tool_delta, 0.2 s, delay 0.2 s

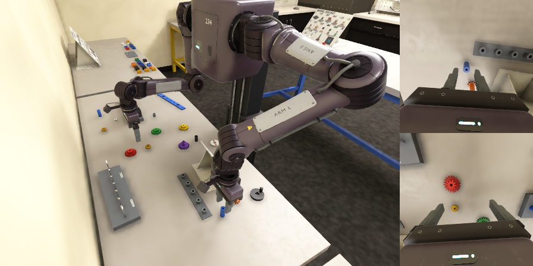R -300 617 828, 0 100 0, -50 0 87, 110. L 81 632 452, 0 100 1, -49 -1 87, 39. Base. Camera 699, 0 60 80, 100 0 0

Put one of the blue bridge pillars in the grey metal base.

R501500501500500500500 L500500533500500500497 B500500500
